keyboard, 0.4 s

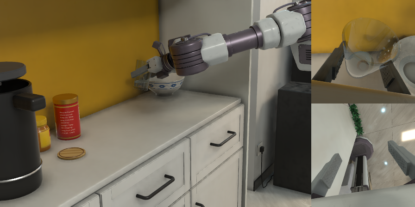R 287 239 1899, 0 100 0, 57 0 82, 104. L -76 377 1621, -76 44 48, 63 30 72, 63. Camera 484, -1 29 96, 100 3 0

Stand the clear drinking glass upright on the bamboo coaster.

R> s1 L> a9 f5 s86 i6 q3 l4 x14
